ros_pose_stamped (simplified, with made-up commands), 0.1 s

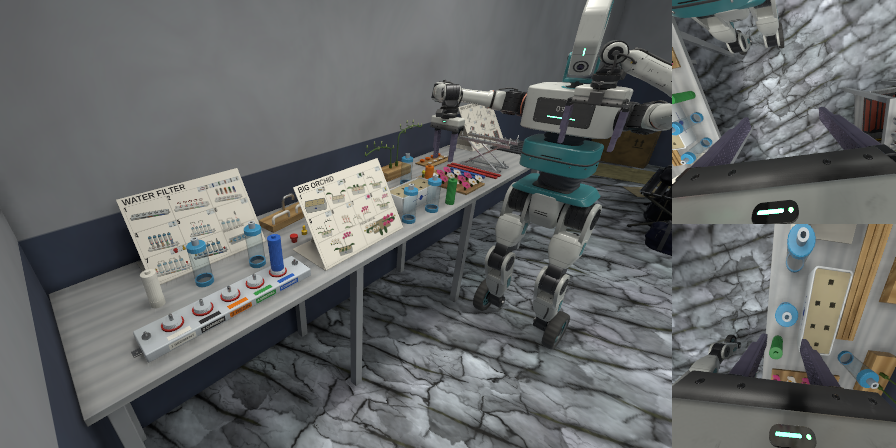R 440 -311 1038, 0 0 -100, 0 -100 0, 62. L 405 170 1186, 0 0 -100, 0 100 0, 128. Base. Camera 1718 496 1516, -56 -67 -48, -76 65 -2
right_pose: {position: {x: 0.4402, y: -0.3105, z: 1.0384}, orientation: {x: 1.000, y: 0.001, z: 0.001, w: 0.002}}
right_gripper: {position: 0.0615}
left_pose: {position: {x: 0.4054, y: 0.1699, z: 1.1859}, orientation: {x: 0.000, y: 1.000, z: 0.000, w: 0.001}}
left_gripper: {position: 0.1280}
base: {forward: 0.0000, left: 0.0000, turn_left: 0.000}

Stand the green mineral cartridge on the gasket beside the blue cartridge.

right_pose: {position: {x: 0.4405, y: -0.3107, z: 1.0380}, orientation: {x: 1.000, y: 0.001, z: 0.001, w: 0.002}}
left_pose: {position: {x: 0.4060, y: 0.1698, z: 1.1856}, orientation: {x: 0.000, y: 1.000, z: 0.000, w: 0.000}}
base: {forward: -0.0347, left: 0.0000, turn_left: 0.000}
